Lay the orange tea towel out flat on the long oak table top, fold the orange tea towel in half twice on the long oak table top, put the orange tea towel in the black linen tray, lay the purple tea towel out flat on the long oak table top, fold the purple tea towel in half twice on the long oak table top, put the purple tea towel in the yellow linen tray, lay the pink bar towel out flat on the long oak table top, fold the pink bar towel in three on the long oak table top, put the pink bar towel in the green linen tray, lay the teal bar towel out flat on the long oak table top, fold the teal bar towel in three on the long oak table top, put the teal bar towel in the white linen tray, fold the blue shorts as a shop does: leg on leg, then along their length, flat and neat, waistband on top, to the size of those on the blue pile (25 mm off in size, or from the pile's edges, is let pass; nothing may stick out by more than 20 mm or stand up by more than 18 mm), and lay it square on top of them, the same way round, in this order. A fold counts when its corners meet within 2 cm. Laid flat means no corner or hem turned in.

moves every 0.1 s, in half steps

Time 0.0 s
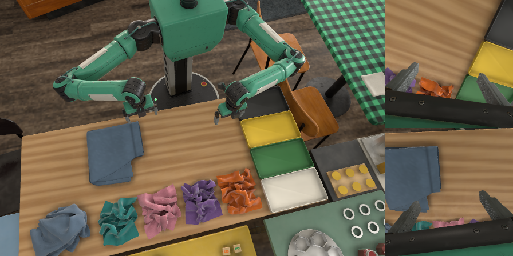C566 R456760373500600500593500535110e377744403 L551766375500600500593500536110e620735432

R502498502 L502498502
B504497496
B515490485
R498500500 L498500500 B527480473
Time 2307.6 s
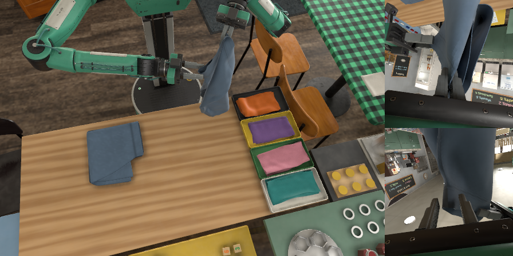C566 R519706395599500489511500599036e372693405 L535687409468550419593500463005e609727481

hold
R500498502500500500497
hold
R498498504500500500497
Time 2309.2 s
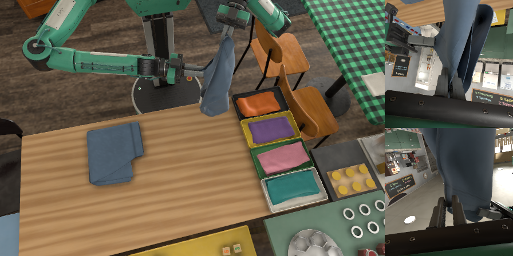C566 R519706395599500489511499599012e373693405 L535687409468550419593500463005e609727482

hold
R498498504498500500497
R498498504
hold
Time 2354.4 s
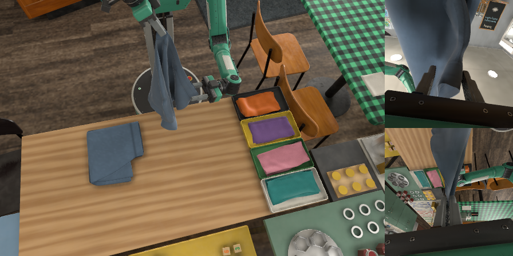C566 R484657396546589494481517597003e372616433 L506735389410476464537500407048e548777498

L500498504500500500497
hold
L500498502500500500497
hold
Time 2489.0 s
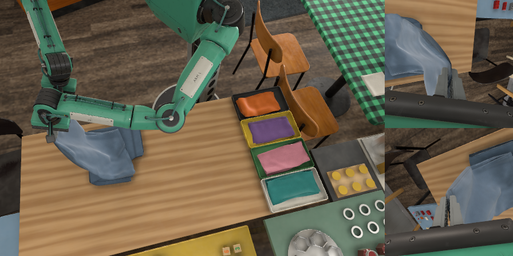C566 R377735379466593488594534502005e364661471 L380731340467594488406467498005e490699344

R531470511502500502500 L529474509502500502500
R529470511e507482491 L529474511
R529472511e507480493 L529474511500502502500
R527474511 L529474509500502502500
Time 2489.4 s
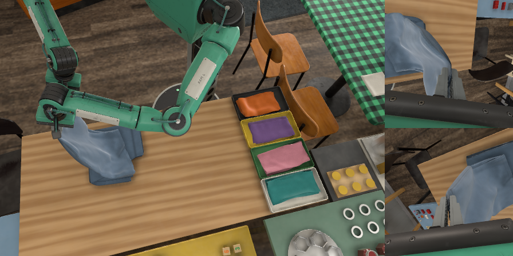C566 R383729381465593489594535502005e365657470 L386726341465593489406465498005e494700341

R527474511502500502500 L527474511
R527472511 L527474511502500500500
R529474511 L529474513
R529474509 L529474511502500502500
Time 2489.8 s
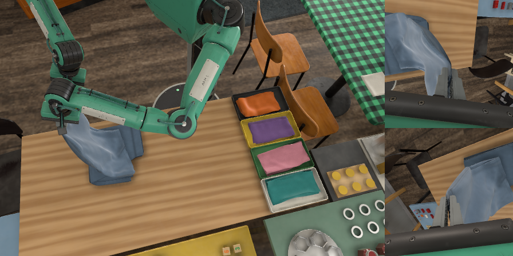C566 R389724383464593490593536502005e366654470 L391721343465593490407464498005e499699339

R529472509500502502500 L527474511
R527474509502502502500 L527474511
R527476511 L527472511
R527476511 L527474511500502502500
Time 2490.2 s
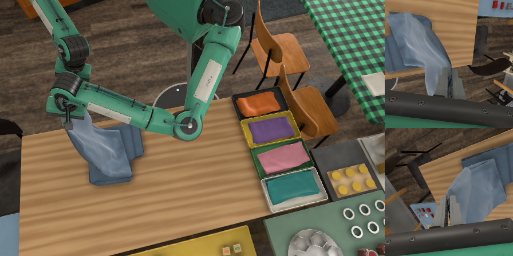C566 R395719384463593491593537502005e367651468 L397716345464593490407463497005e503698337

R527478511500500502500 L527478511
R527482511 L529482511
R529484511 L529482511502500502500
R529484511 L527482511
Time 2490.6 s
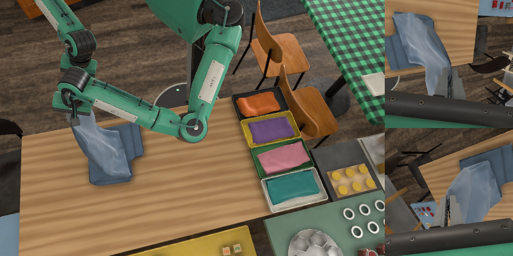C566 R400715386463592491593538502005e368649467 L403712347462592491407462498005e507698335

R529484511500500502500 L527482511
R529484511e511484487 L529482511
R529482511 L529484509
R529482511 L531484509500500502500
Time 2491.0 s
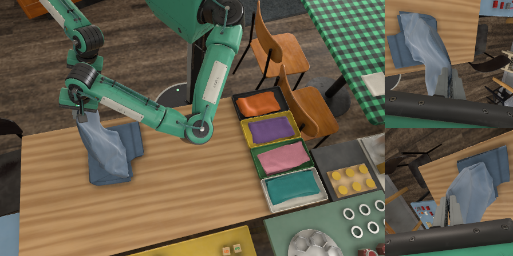C566 R406711388462592491592539502005e370645465 L409709348462592491408462497005e511698333

R529484511502500502500 L529484511
R529484511 L529482511
R529484511 L529484511
R527484513 L529484511500502502500
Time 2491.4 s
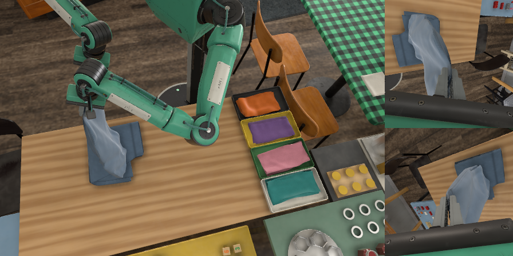C566 R412708390461592491592539503005e372643463 L415706350461592491408461497005e516697332

R527484513 L529484511
R529484513500502502500 L529482511
R529484511 L527482511500500500500
R529484511500500502500 L527484511
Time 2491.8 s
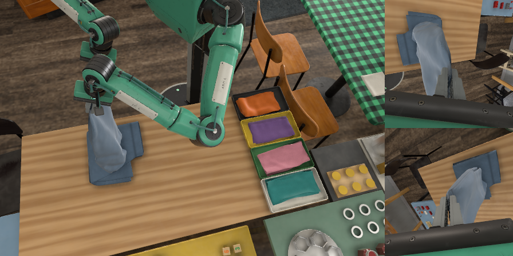C566 R418705392460591492592540502005e375641460 L421703352460591491408460498005e520697331

R531488511 L531490511
R533494513 L535494511
R535496511 L535496511
R533496511 L531496511
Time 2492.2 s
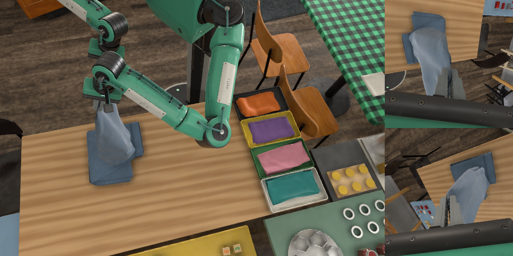C566 R425704393460591492591541503005e377640457 L428702353460591492408460498005e525697330

R521496508 L519498508
R508498505
hold
L498496504500500502500
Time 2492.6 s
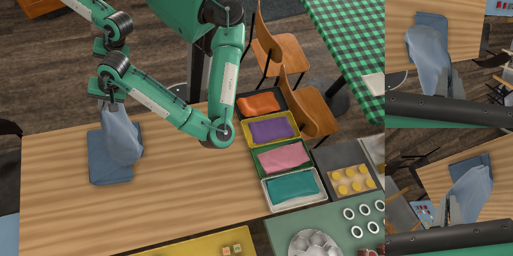C566 R428704394460591492591541503005e378640456 L430702354461592492408460498005e527697330

hold
hold
hold
hold
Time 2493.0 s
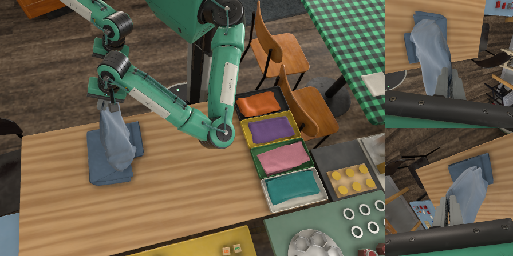C566 R428704394460591492591541503005e378640456 L430702354460591492409459497005e528697330

R499498506
hold
hold
hold
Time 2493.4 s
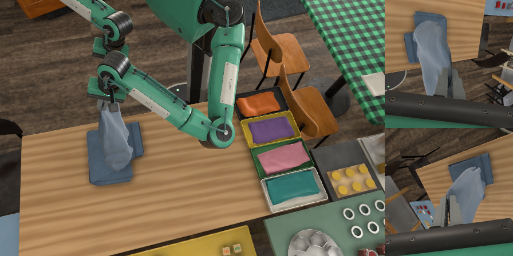C566 R428704394460591492591541503005e378640456 L430702354460591492409459497005e528697330

hold
hold
hold
hold
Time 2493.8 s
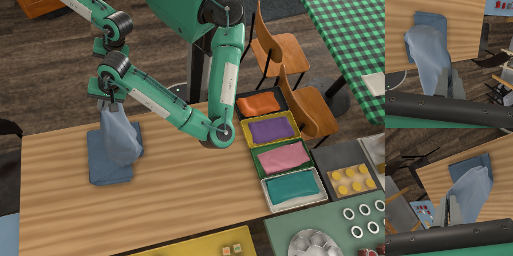C566 R428704394460591492591541503005e378640456 L430702354460591492409459497005e528697330

hold
hold
hold
hold
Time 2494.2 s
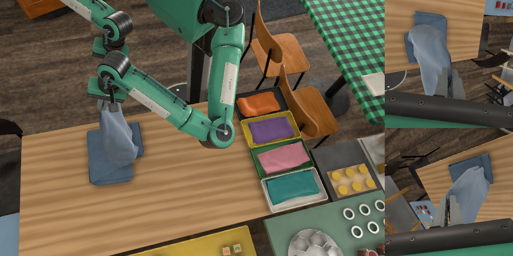C566 R428704394460591492591541503005e378640456 L430702354460591492409459497005e528697330

hold
hold
hold
hold
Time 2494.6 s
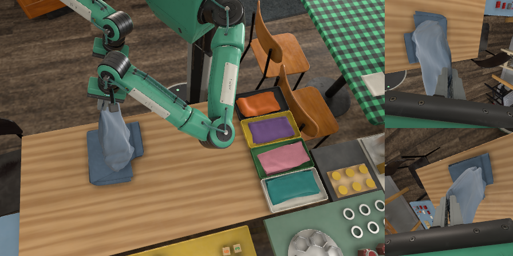C566 R428704394460591492591541503005e378640456 L430702354460591492409459497005e528697330

hold
hold
hold
hold
